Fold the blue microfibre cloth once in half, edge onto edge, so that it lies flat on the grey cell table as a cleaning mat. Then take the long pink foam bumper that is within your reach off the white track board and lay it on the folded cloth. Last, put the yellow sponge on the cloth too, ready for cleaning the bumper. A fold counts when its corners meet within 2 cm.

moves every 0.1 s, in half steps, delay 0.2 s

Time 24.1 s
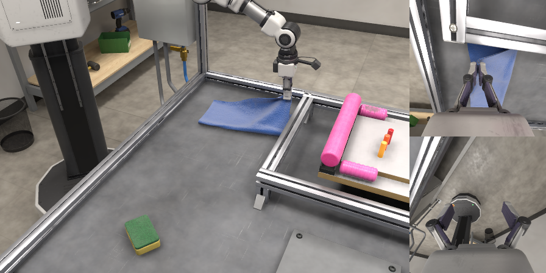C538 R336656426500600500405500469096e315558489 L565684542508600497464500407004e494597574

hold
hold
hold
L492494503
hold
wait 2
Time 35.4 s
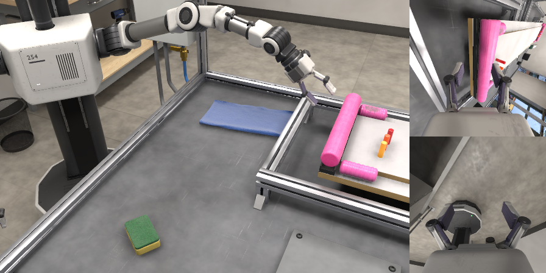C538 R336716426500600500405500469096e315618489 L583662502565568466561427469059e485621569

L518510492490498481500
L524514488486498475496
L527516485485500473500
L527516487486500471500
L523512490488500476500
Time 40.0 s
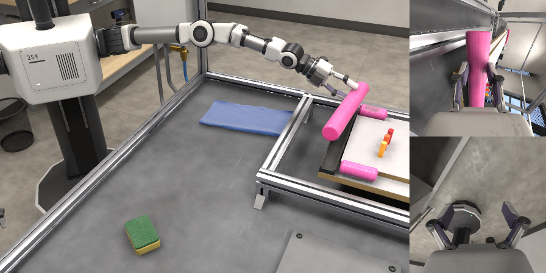C538 R335717426500600500405500469096e315618489 L609669520582540460536409481039e494638577

L486496503503488497500
L488496504503490497500
L491496505503494499518
hold
L492496503500498500500
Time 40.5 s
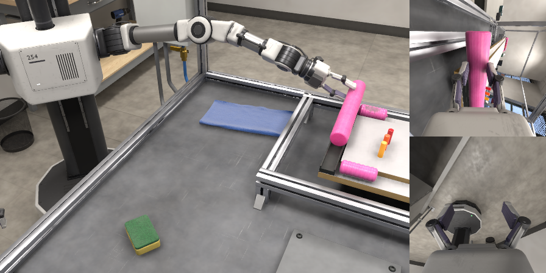C538 R335717426500600500405500469096e315618489 L607669520586540469536409481038e492635576

hold
L493498501
L497500501500500496500
L503502499497500492500
L505502498495500491500
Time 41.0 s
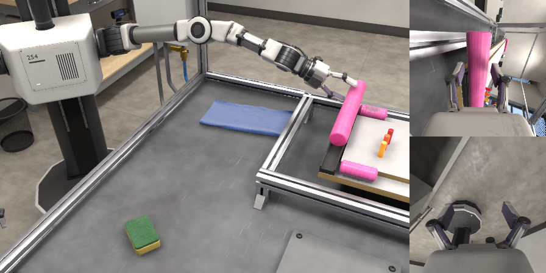C538 R335717426500600500405500469096e315618489 L608669520587540470536409481056e492635575

L506502496495500491500
L505500498496500490500
L503500497496500490500
L505502498496498490500
L503502497495498491500
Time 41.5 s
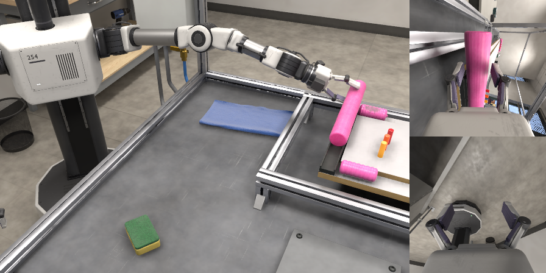C538 R336717426500600500405500469096e315618489 L610670519589533469529406485056e492640573

L500500500498500495500
L495498502
hold
L492496503499500497480
hold
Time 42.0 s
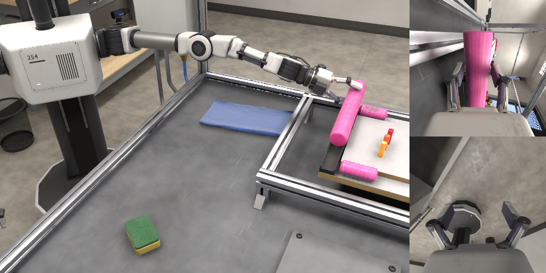C538 R336717426500600500405500469096e315618489 L612671518591528469525404487056e492647570

L492498503500500500500
hold
L491496505
L489488506503500503500
L484478509503500508500
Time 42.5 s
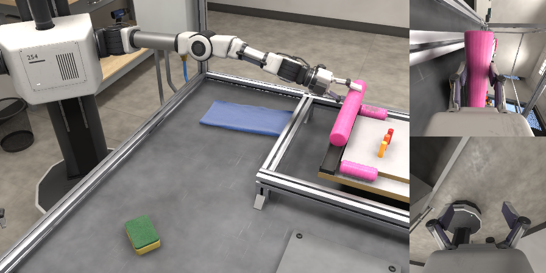C538 R335717426500600500405500469096e315618489 L612671518591527469525404487044e492647570

L478468511506500511490
L475464514507500514500
L470462516509500516500
L467462517509500516500
L465464516507500516500
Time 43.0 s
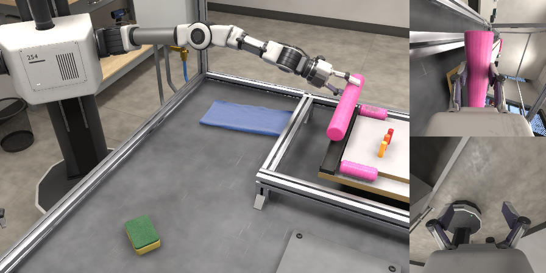C538 R335717426500600500405500469096e315618489 L609665519588536470532407483042e492638573

L471472514506500513500
L479482509
hold
L495498502
hold
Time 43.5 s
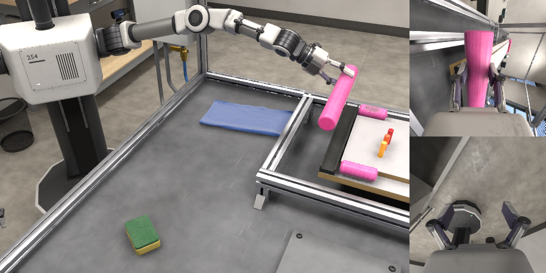C538 R335717426500600500405500469096e315618489 L604659522584546472542412478042e491627578

hold
hold
L487494506503502503500
L477492508507504509500
L465490512510508517500
L457490515514512523500
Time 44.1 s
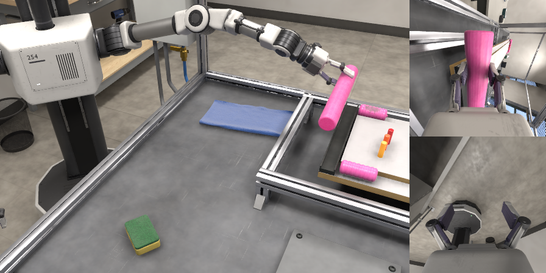C538 R336717426500600500405500469096e315618489 L604659522584547472542412477042e491626578

L451488515519516529500
L448490516520516532500
L447492515520516530500
L447494515520516530500
L446496517521518528500
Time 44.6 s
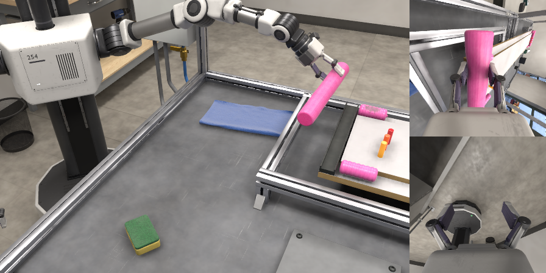C538 R335716426500600500405500469096e315618489 L595657525569566472555426461042e490620582

L446500517522520526500
L446502517522524522500
L448504518520528519500
L448506518521528517500
L449510519522528515500
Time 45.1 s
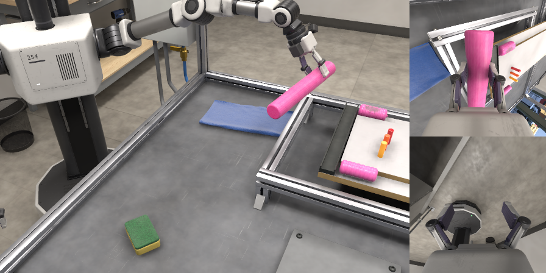C538 R336717426500600500405500469096e315618489 L583657528548584476560448440042e488618581

L448512516524530516500
L450514517522528515500
L452518517522528515500
L454520518522528515500
L456522519524530516500
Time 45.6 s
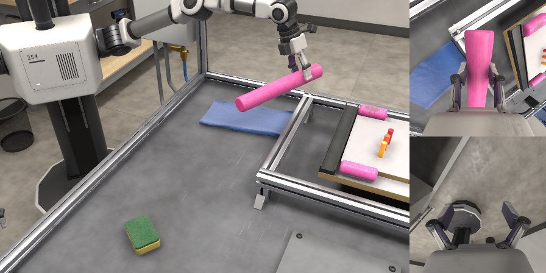C538 R335717426500600500405500469096e315618489 L571660531531593482547469418042e488615583

L458522518525528514500
L462524519525528508500
L465526518526528504500
L467528519527528502500
L469528518527528502500
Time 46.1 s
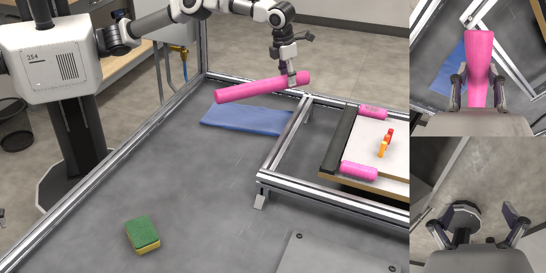C538 R336717426500600500405500469096e315618489 L561666535517598496527491404042e487614583

L472530517525528501500
L474532517527528502500
L475532518528528500500
L478532517525528501500
L481532514525528501500
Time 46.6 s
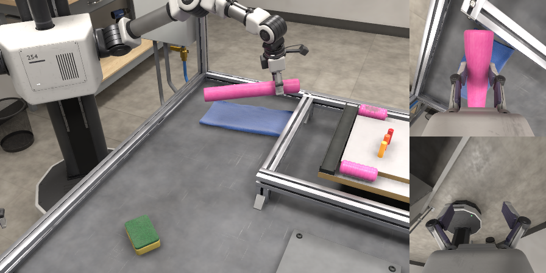C538 R335717426500600500405500469096e315618489 L555674539517597515502515401042e486612583

L486532514525528501500
L488538513519524501500
L493544512511518500500
L502552512504516500500
L511558511503514499500
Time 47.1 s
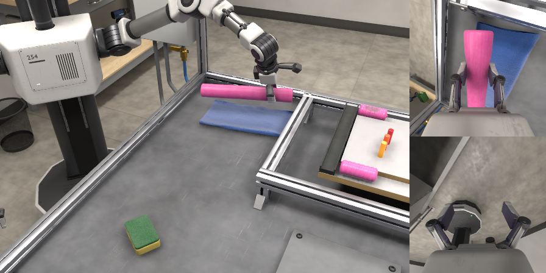C538 R335717426500600500405500469096e315618489 L551683542522593531478535409042e486613581

L512552507500512500500
L511540504500508500500
L505528504
L501524503
L499514502
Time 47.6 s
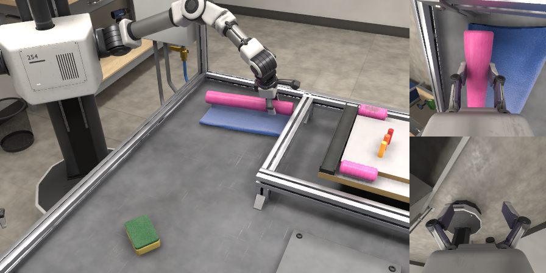C538 R336717426500600500405500469096e315618489 L554697544525592531468538413042e489618581

hold
hold
L497498503499500497517
hold
hold
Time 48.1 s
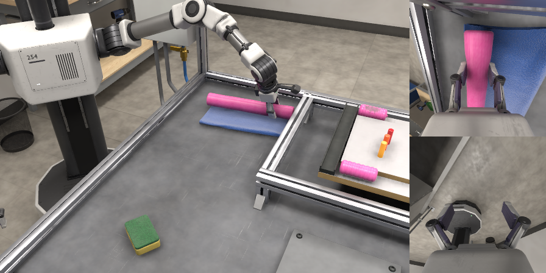C538 R335717426500600500405500469096e315618489 L554700544525592530468538413042e489620580

hold
L496494500
L493478497
L488460491
L483440484
